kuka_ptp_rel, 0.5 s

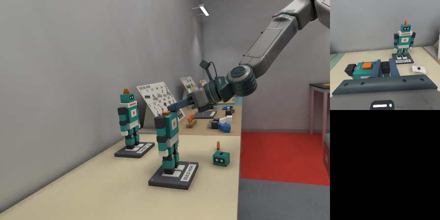R joints 76 54 67 140 -7 -44 -50, 573 -74 212, 94 14 -31, 15 -99 0, 23. Torso joints 466. Base. Camera 262 520 321, 49 -85 -17, -87 -48 -9

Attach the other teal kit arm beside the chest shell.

PTP_REL {A1 0.04, A2 0.06, A3 0.02, A4 0.00, A5 -0.06, A6 -0.03, A7 0.01}
GRIP(41.8)
